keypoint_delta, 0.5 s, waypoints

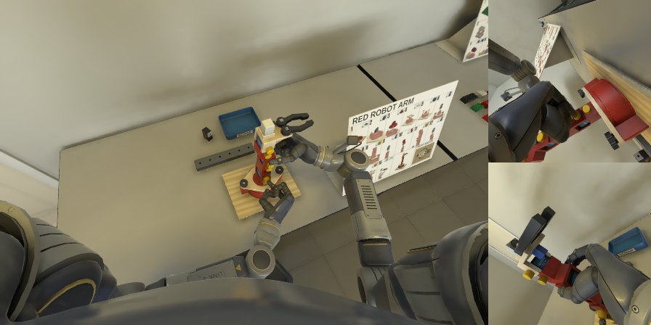R 65 481 302, -93 -1 -37, -37 -4 93, 42, tips 16 15 124, 25 72 125, 7 72 125, -10 43 56, -22 42 51. L 80 594 255, -30 15 94, -95 -9 -29, 0, tips 21 -44 80, 17 -46 124, 6 -44 74, -10 -40 66, -22 -38 60. Base. Head 2 61. Camera 1441, 0 87 49, 100 0 0

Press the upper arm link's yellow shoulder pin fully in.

R500503501494502513504503487t498538488i497480495m499480492r500500500l501499501 L499500504495500498494500499t501500500i499497501m500500500r500500500l500500500 B500500500
